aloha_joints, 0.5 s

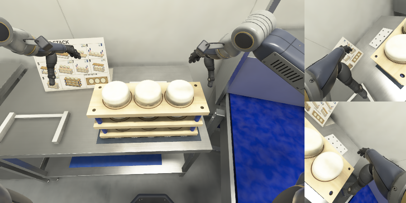R joints 50 88 -73 97 72 -75 30, 544 -183 335, -1 0 -100, 96 28 -1, 96, tips 16 -25 116, 21 119 116, 4 119 117, -13 120 114, -28 113 96. L joints 68 91 -74 91 87 -69 8, 542 319 349, 0 0 -100, -96 27 0, 96, tips 16 30 112, 21 -123 112, 4 -124 113, -12 -125 110, -29 -120 90. Torso joints 653. Base. Head 0 52. Camera 109 1 708, 62 0 -78, 0 -100 0
[1.183, 1.594, -1.291, 1.581, 1.510, -1.209, 0.138, 1.00, 0.016, 0.030, 0.112, 0.021, -0.123, 0.112, 0.004, -0.124, 0.113, -0.012, -0.125, 0.110, -0.029, -0.120, 0.090, 0.876, 1.532, -1.273, 1.700, 1.257, -1.316, 0.523, 1.00, 0.016, -0.025, 0.116, 0.021, 0.119, 0.116, 0.004, 0.119, 0.117, -0.013, 0.120, 0.114, -0.028, 0.113, 0.096, 0.653, 0.000, 0.000, 0.000, -0.001, 0.900]

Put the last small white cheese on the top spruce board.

[1.181, 1.599, -1.286, 1.576, 1.516, -1.213, 0.136, 1.00, 0.016, 0.030, 0.112, 0.021, -0.123, 0.112, 0.004, -0.124, 0.113, -0.012, -0.125, 0.110, -0.029, -0.120, 0.089, 1.029, 1.521, -1.208, 1.548, 1.403, -1.298, 0.171, 0.99, 0.016, -0.025, 0.116, 0.021, 0.119, 0.116, 0.004, 0.119, 0.117, -0.013, 0.119, 0.114, -0.029, 0.116, 0.093, 0.651, 0.000, 0.000, 0.000, 0.002, 0.900]
